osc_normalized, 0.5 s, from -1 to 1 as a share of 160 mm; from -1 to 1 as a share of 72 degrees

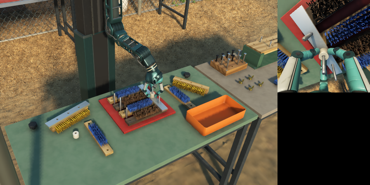R 405 6 59, -1 0 -100, -94 -34 0, 26, tips 0 -22 152, 18 11 151, -18 10 151. Base. Camera 1287 -924 1044, -58 54 -61, 66 75 4

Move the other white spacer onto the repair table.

[0.000, 0.000, 0.165, 0.000, 0.000, 0.000, 0.88, 0.000, 0.021, -0.022, -0.046, -0.023, -0.031, 0.046, -0.024, -0.031, 0.000, 0.000, 0.000]
